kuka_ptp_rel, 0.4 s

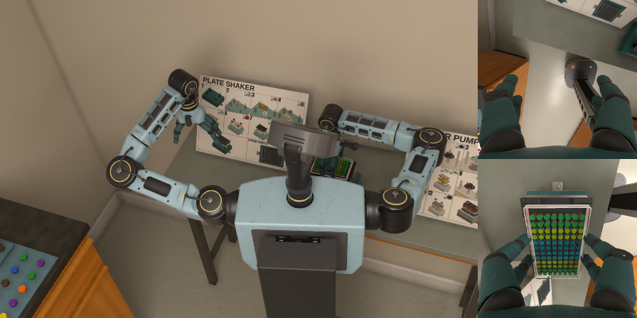R joints 82 30 -87 101 -97 90 86, 447 -69 134, 0 0 -100, -97 26 0, 76, tips 19 -46 131, 19 46 131, -19 46 131, -19 -46 131. L joints 112 78 -82 113 -73 115 -51, 379 347 344, 0 0 -100, 0 -100 0, 112, tips 19 66 131, 19 -66 131, -19 -66 131, -19 66 131. Torso joints 781. Base. Camera -830 -96 1638, 64 17 -75, 12 -99 -12

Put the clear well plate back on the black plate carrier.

R: PTP_REL {A1 -0.44, A2 -0.19, A3 -0.36, A4 -0.55, A5 -0.50, A6 -0.55, A7 -0.31}
R: GRIP(60.8)
